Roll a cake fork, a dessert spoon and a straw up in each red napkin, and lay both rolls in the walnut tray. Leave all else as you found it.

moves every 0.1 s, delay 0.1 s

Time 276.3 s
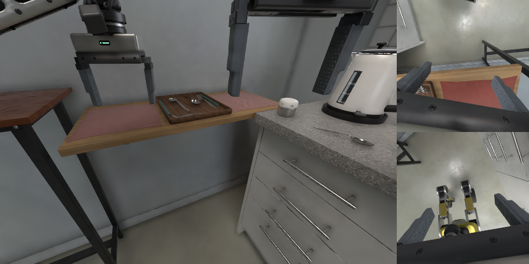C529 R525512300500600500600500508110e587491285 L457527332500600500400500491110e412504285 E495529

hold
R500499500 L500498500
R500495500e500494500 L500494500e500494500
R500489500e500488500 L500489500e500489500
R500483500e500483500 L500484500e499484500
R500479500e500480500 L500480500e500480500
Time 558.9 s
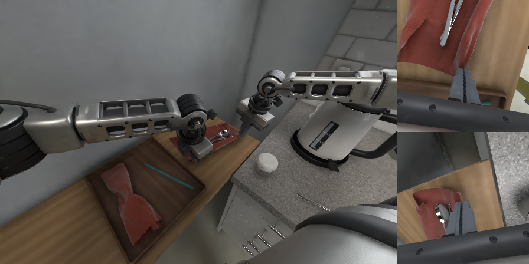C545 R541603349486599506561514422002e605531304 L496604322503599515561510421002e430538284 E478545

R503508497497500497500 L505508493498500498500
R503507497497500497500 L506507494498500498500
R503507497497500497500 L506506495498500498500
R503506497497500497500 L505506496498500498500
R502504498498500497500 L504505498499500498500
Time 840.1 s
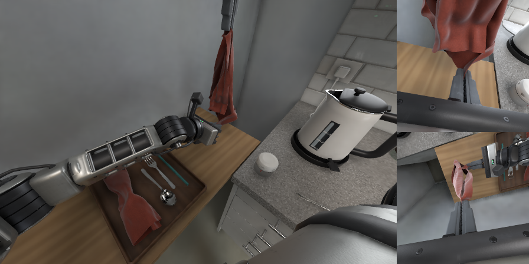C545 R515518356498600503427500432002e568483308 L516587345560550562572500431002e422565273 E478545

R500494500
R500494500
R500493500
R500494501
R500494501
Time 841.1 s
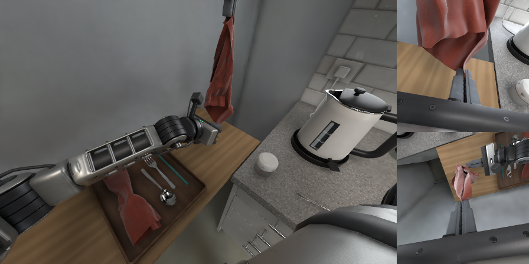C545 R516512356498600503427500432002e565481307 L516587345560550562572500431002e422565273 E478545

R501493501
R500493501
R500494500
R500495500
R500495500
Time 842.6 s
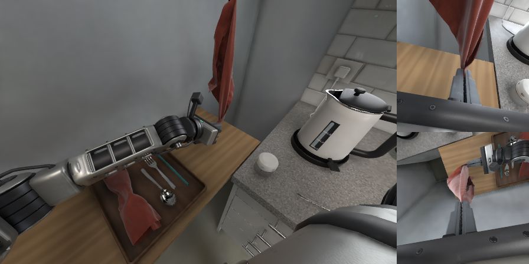C545 R516504357498600503427500431002e561480307 L516587345560549562572500431002e421565273 E478545

hold
hold
hold
hold
hold
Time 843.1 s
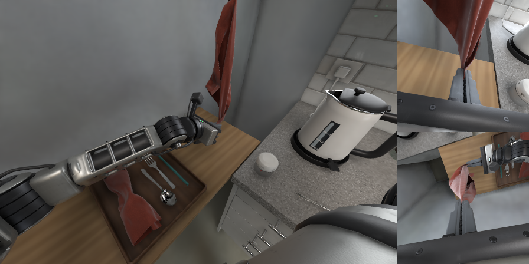C545 R516504357498600503427500431002e561480307 L516587345560549562572500431002e421565273 E478545

hold
hold
hold
hold
hold
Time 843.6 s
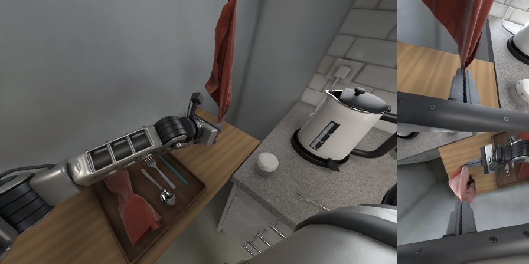C545 R516504357498600503427500432002e561480307 L516587345560549562572500431002e421565273 E478545

hold
hold
hold
hold
hold
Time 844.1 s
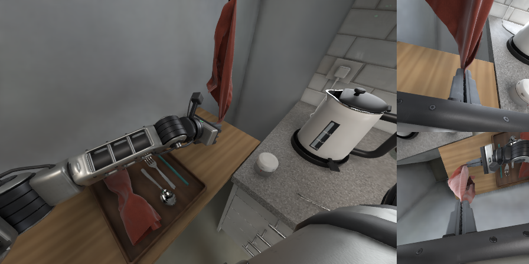C545 R516504357498600503427500432002e561480307 L516587345560549562572500431002e421565273 E478545

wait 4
R500498500
R500497500
R499497500
R499497500
hold
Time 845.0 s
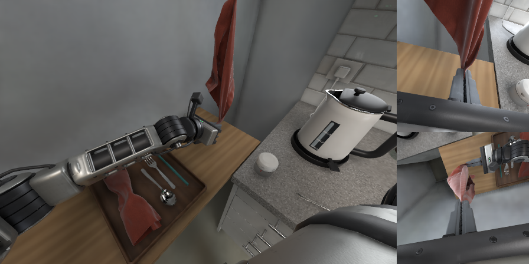C545 R516503357498600503427500432002e560479307 L516587345560549562572500431002e421565273 E478545

hold
hold
hold
L500500500499500500508
hold
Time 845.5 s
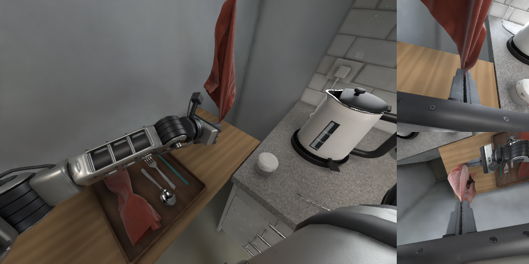C545 R516503357498600503427500431002e560479307 L516587345560550562572499431007e421565273 E478545

L500500500
hold
L500500500500500500514
hold
hold
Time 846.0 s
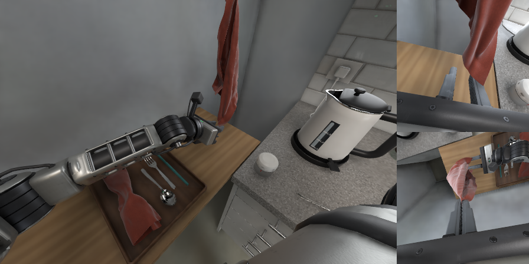C545 R516503357498600503427500431002e560479307 L516587345560550562572499431024e421565273 E478545

hold
hold
hold
hold
hold
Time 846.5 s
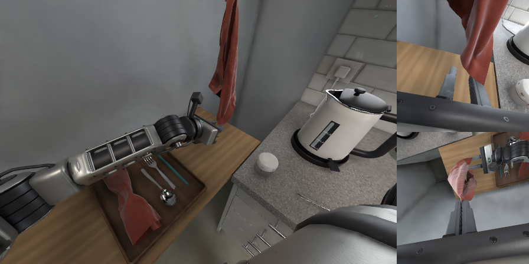C545 R516503357498600503427500431002e560479307 L516587345560550562572499431024e422565273 E478545

hold
hold
R500502499500496500500 L498499498501500500504
R500503499500492500500 L496498496
R501504500499491500500 L496498496
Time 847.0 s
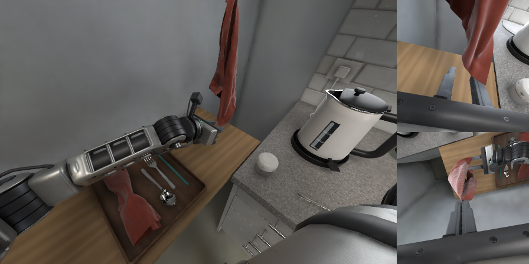C545 R516503357498600503431500427002e561480307 L515586344560550562572500431028e420566273 E478545

R501504500499492500500 L496498497
R501504500500492500500 L496498497
R500504500500492500500 L496497496500501501500
R499504500500492500500 L497497496
R499504500500492500500e501499499 L497498497500500500505
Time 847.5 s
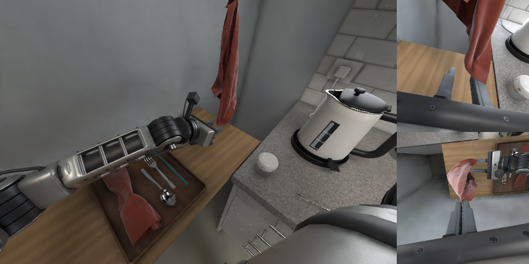C545 R516506357497600502443500418002e562481308 L513585342560550562571500430028e418565272 E478545

R499503500500491500500 L496498496
R500503500500491500500 L496498496
R500504499500492500500 L496498497
R501504499500492500500 L497498497
R501504499500492500500 L497498497
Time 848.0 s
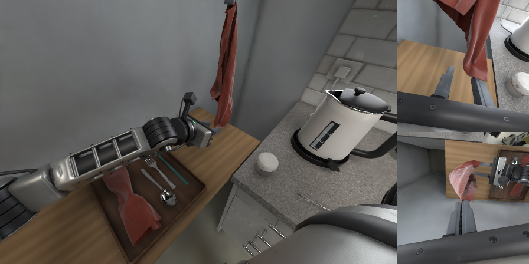C545 R516508357497600501457500410002e563481308 L511584340561550562572500430033e416565270 E478545

R500504499500492500500 L497498497
R500504499500492500500 L497497496
R500504500500492500500 L497497496500500500504
R500505500500491500500 L497497497
R500505500500491500500 L498497498
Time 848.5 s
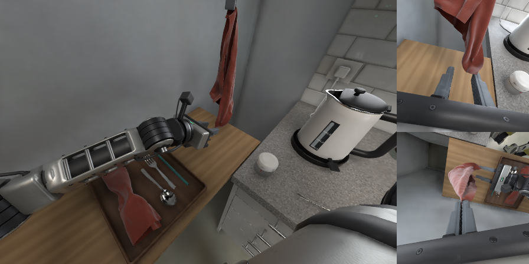C545 R516510356497600501472500404002e565483309 L509583339560550562572500430033e414565270 E478545

R501504499500492500500 L498497498
R501504499500492500500 L498498498500501501500
R500504500500492500500 L498497498
R500504500500492500500 L498497498
R500504500500492500500 L498496499
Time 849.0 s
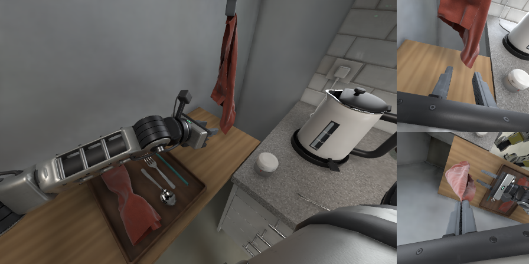C545 R516512356497600500487500401002e566484310 L508581337561550562571501430037e412564269 E478545

R500504499500492500500 L498496499
R499504499500491500500 L497496498
R499503500500491500500 L497496498
R499503500499492500500 L497496499
R500504500499492500500 L497497499500500500504
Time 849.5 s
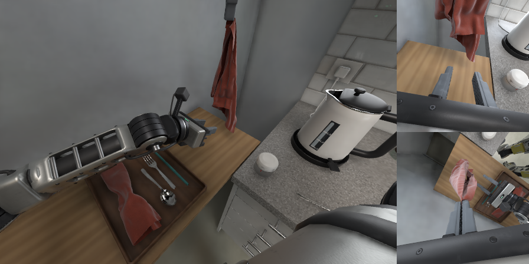C545 R516514356497600500503500400002e567486311 L507579337561550562571501430037e411563269 E478545

R500504500500492500500 L496497498
R500504500500492500500 L496496499500500500497
R500504500500492500500 L496496500
R501504500500492500500 L496496500
R501504500500491500500 L496496500
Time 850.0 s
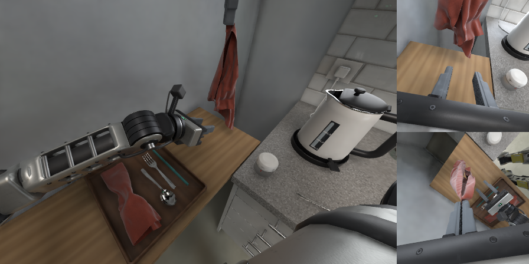C545 R516517356497600499518500402002e568487311 L505577336560550562571501430038e409562268 E478545

R500504499500491500500 L497496500
R500504499500492500500e502499499 L497496500
R500503500500492500500 L497495500500500500505
R500503500500492500500 L497495500
R500504500500492500500 L497495500
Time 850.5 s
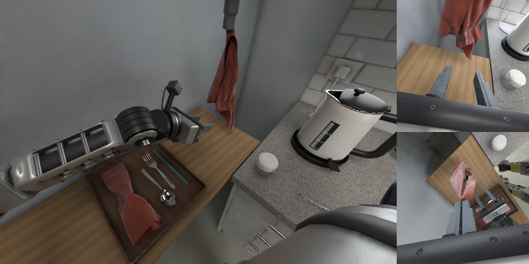C545 R516519356497600499534500406002e569488312 L503574336561550562571501430043e407560268 E478545

R500504500500492500500 L497496501500500500497
R500504499500492500500 L497496501
R500502499500495500500
L499499500
hold
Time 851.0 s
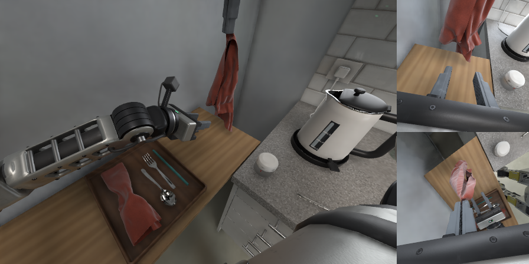C545 R516520355497600498544500410002e569489312 L502573336561550562571501430040e406559268 E478545

hold
hold
hold
hold
hold
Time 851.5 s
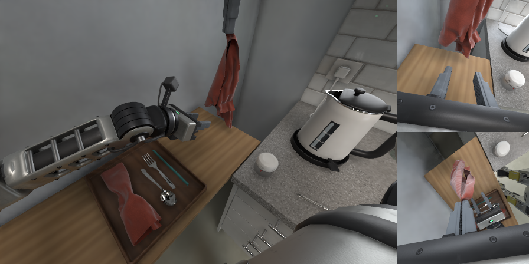C545 R516520355497600498544500410002e569489312 L502573336561550562571501430040e406559268 E478545

hold
hold
hold
hold
hold
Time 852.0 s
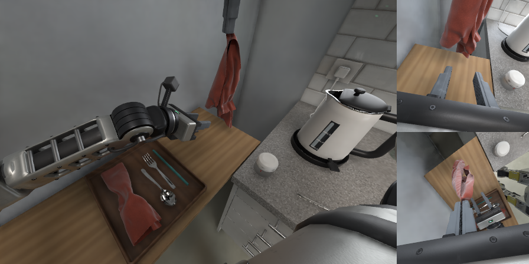C545 R516520355497600498544500410002e569489312 L502573336561550562571501430040e406559268 E478545

hold
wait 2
R499500498 L497501498499500501500
R498500495 L494503495497500502503
R496500491500499501500 L489505492496500504500
R495500489 L486507489495500505496
